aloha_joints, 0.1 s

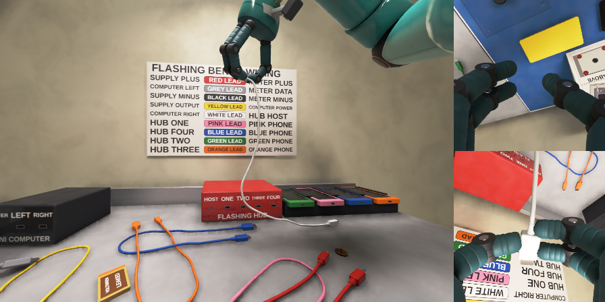R joints 127 104 -54 127 111 -103 -30, 387 -305 339, 43 -3 -90, 6 100 0, 10, tips 0 -15 129, 12 12 130, -12 13 131. L joints 103 129 -58 128 -68 91 144, 336 436 235, 19 9 -98, -45 90 0, 24, tips 0 21 146, 12 -20 147, -12 -20 147. Torso joints 407. Base. Head -42 0. Camera 166 -60 189, 74 -67 0, -67 -74 0
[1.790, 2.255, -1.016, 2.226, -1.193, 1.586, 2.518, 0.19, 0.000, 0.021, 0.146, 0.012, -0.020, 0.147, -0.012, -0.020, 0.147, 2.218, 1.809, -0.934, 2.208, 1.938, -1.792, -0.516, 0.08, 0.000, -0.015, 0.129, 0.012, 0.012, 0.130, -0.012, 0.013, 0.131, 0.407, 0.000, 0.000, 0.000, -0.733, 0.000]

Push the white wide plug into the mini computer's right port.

[1.790, 2.255, -1.016, 2.226, -1.193, 1.586, 2.518, 0.19, 0.000, 0.021, 0.146, 0.012, -0.019, 0.147, -0.012, -0.020, 0.147, 2.267, 1.825, -0.875, 2.173, 1.923, -1.849, -0.537, 0.00, 0.000, -0.009, 0.125, 0.012, 0.008, 0.128, -0.012, 0.007, 0.128, 0.407, 0.000, 0.000, 0.000, -0.731, 0.000]
